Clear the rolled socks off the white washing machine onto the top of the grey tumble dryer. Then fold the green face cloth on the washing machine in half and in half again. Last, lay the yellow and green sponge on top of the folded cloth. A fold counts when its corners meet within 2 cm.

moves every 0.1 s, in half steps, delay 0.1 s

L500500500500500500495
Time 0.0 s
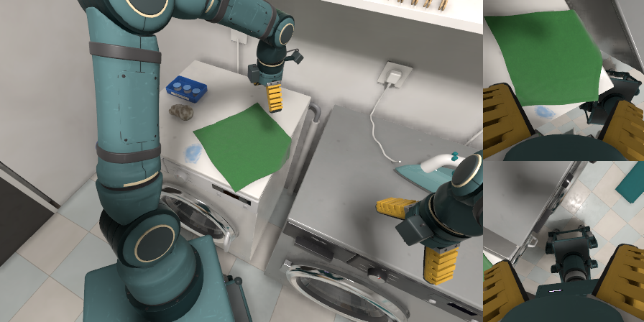C554 R572609284500600500531500405087e527533218 L517617390500600500532500405087e462532337

L477508510500482500500
L441522525500452500500
L417530537500434500505
L413530537500432500514
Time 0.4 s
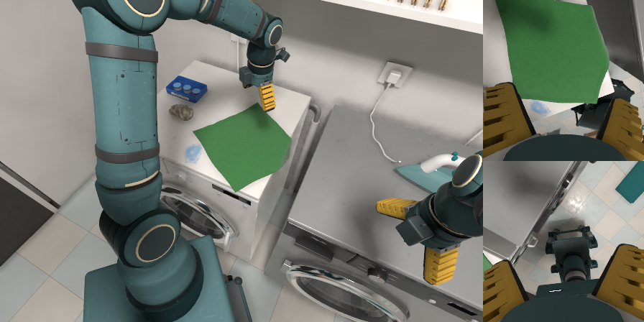C554 R572609284500600500532500405087e527533218 L509620393500600500553500415083e460532337

L414530536500432500500
L415530538500430500500
L414530539500430500500
L413532537500432500495
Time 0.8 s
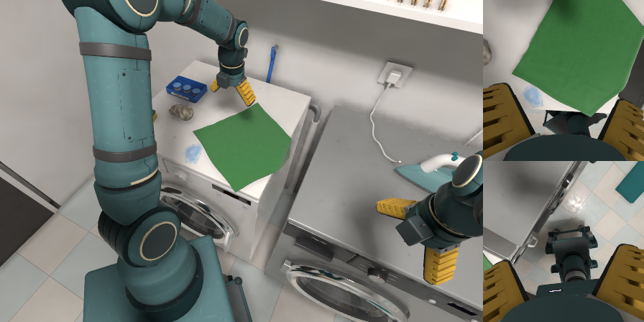C554 R572609284500600500532500405087e527533218 L490627402500600500589500454087e457533338

L414532536501432502500
L415530538501432502500
L415530538500430500506
L414532536500432500500
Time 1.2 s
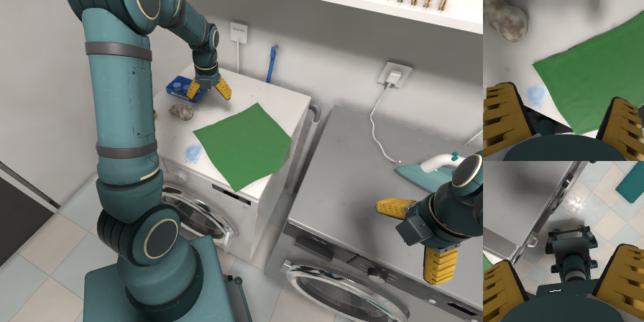C554 R572609284500600500532500405087e527532218 L471634410500600500600500505083e456536343

L413530537500430500500
L417530537500432500500
L415530538501432502500
L417530537501434502500
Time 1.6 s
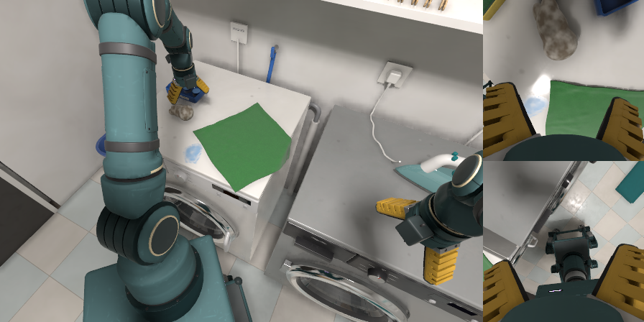C554 R572609284500600500532500405087e527532218 L452641419500600499583500556083e456541350

L437522526501450502500
L473510511
L496500501502496499500
hold
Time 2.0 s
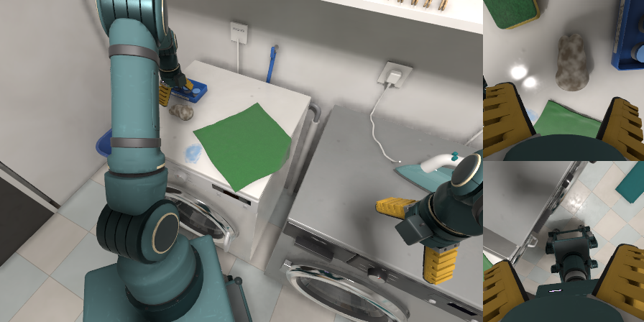C554 R572609284500600500532500405087e527533218 L441645423500600500564500577083e455547356

L500500500500500500494
L502522506500490500500
L502556516500474500500
L503574520500470500504
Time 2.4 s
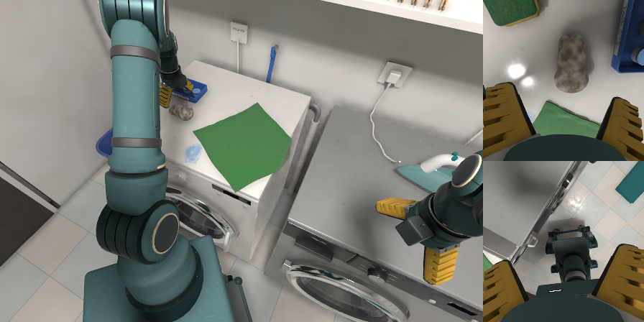C554 R572609284500600500532500405087e527532218 L441648424500600500558500581083e455548357

L502572516500478500500
L502564509501488502514
L500558503
L498542501502498499490
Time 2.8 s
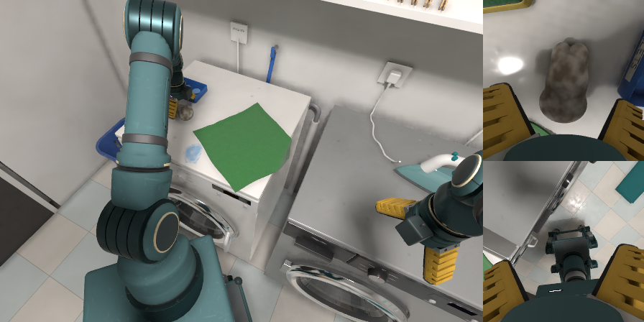C554 R572609284500600500532500405087e527533218 L442663427500600500546500589087e458558365

L500518500
hold
hold
hold
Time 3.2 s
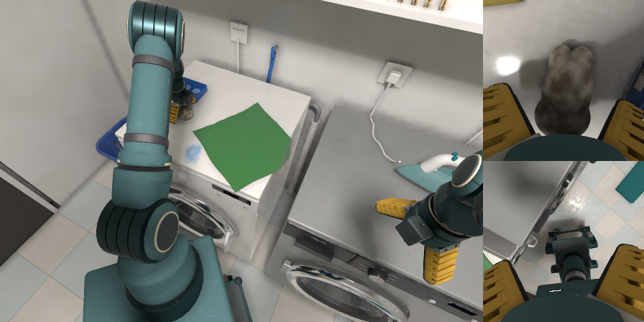C554 R572609284500600500532500405087e527532218 L442667427500600500546500589082e458561367

hold
hold
L500498500500500500460
L500500500500500500460
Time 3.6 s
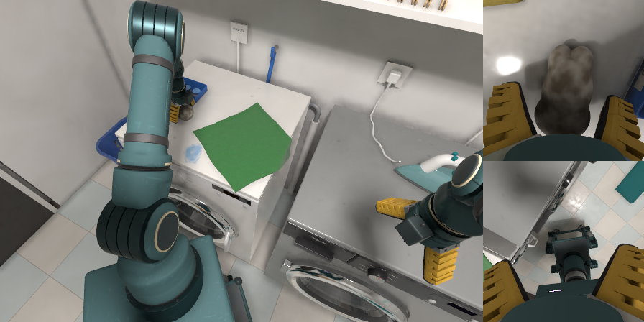C554 R572609284500600500532500405087e527533218 L442667427500600500546500589074e458561367

L498500501500500500465
hold
L500500500
hold
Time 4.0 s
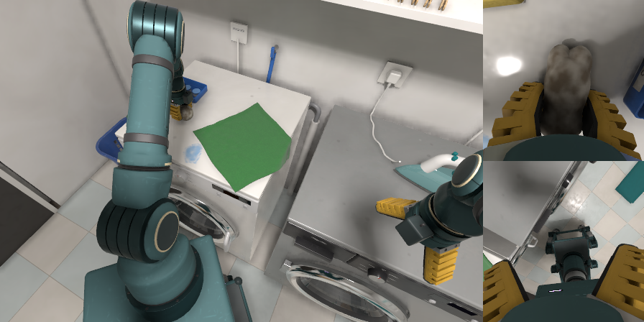C554 R572609284500600500532500405087e527533218 L442667427500600500546500589037e458561367

hold
L500482500
L500452500500500500496
L506432495
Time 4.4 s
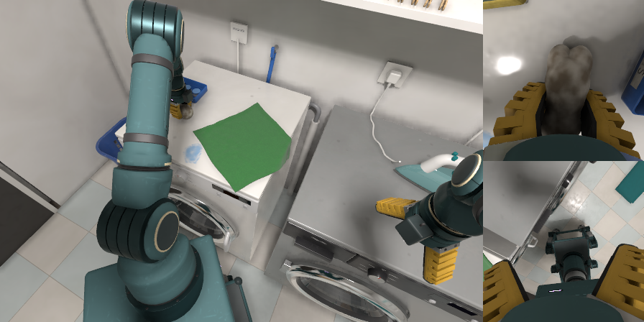C554 R572609284500600500532500405087e527533218 L442664427500600500546500589033e458560366

L516430488
L531436478
L548444468
L544460471
